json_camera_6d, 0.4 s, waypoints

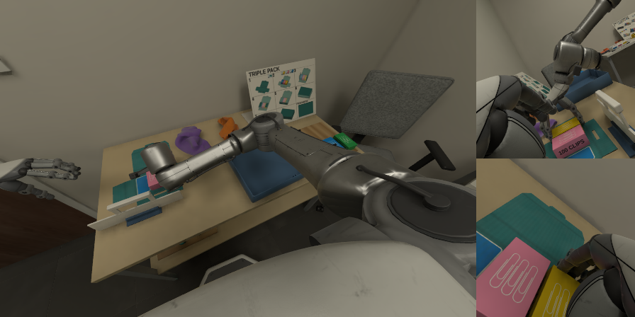R -296 55 676, -1 63 78, -45 -70 55, 88, tips 10 0 134, 26 104 136, 7 104 136, -11 104 132. L -549 87 489, 51 49 71, -77 62 13, 104, tips 9 10 133, 25 -112 135, 6 -112 136, -11 -113 131. Base. Camera 588, 0 -63 -78
{"right": {"position": [-0.296, 0.055, 0.676], "rotation": [-0.890, 0.350, -0.290, -0.455, -0.696, 0.555], "gripper": 0.088, "thumb": [0.010, 0.000, 0.134], "index": [0.026, 0.104, 0.136], "middle": [0.007, 0.104, 0.136], "ring": [-0.011, 0.104, 0.132]}, "left": {"position": [-0.549, 0.087, 0.489], "rotation": [0.375, 0.612, -0.696, -0.773, 0.621, 0.129], "gripper": 0.104, "thumb": [0.009, 0.010, 0.133], "index": [0.025, -0.112, 0.135], "middle": [0.006, -0.112, 0.136], "ring": [-0.011, -0.113, 0.131]}, "base": [0.000, 0.000, 0.000]}

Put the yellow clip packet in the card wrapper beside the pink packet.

{"right": {"position": [-0.296, 0.055, 0.676], "rotation": [-0.892, 0.348, -0.289, -0.452, -0.691, 0.564], "gripper": 0.090, "thumb": [0.010, -0.002, 0.134], "index": [0.026, 0.105, 0.136], "middle": [0.007, 0.105, 0.136], "ring": [-0.011, 0.105, 0.131]}, "left": {"position": [-0.548, 0.087, 0.489], "rotation": [0.376, 0.613, -0.695, -0.774, 0.620, 0.127], "gripper": 0.104, "thumb": [0.009, 0.010, 0.133], "index": [0.025, -0.112, 0.135], "middle": [0.006, -0.112, 0.135], "ring": [-0.011, -0.113, 0.131]}, "base": [0.000, 0.000, 0.000]}
